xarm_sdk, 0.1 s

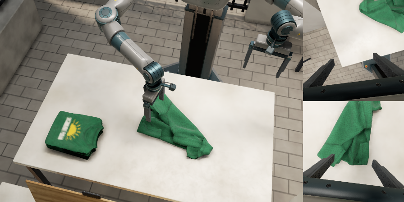R 668 -23 141, 2 5 -100, 99 -10 1, 124. L 453 371 368, 0 0 -100, 0 -100 0, 128. Base. Camera 1409 251 1405, -51 -20 -84, -37 93 0
right.set_servo_cartesian([667.9, -22.9, 140.9, 179.3, -3.2, 84.3])
right.set_gripper_position(825)
left.set_servo_cartesian([452.8, 371.4, 368.5, 179.9, 0.1, 0.0])
left.set_gripper_position(850)
base.move(0.0, 0.0, 0.0)

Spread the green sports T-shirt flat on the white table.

right.set_servo_cartesian([664.4, -65.3, 116.9, 179.7, -0.7, 88.8])
right.set_gripper_position(850)
left.set_servo_cartesian([453.0, 371.5, 368.3, 180.0, 0.1, 0.0])
